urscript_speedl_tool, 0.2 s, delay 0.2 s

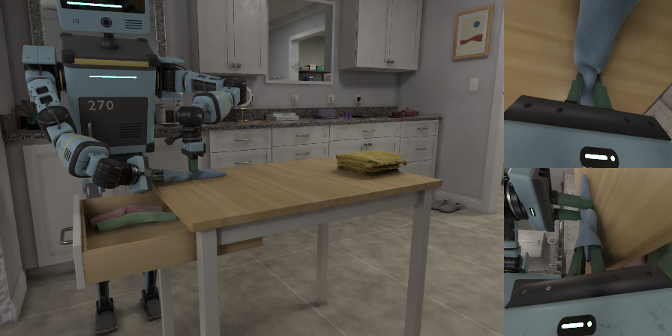R -304 232 1122, 53 22 82, 19 91 -37, 11. L -211 242 1176, 0 100 2, -46 -2 89, 20. Base. Camera 1017, 0 18 98, 100 1 0

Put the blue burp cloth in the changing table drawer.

speedl(in_tool([-0.012, 0.000, -0.022, -0.02, 0.01, -0.06]), a=5) # right
rq_move(230) # right
speedl(in_tool([-0.003, -0.001, 0.004, 0.00, 0.00, 0.00]), a=5) # left
rq_move(212) # left
set_base([0.000, 0.000, 0.00])
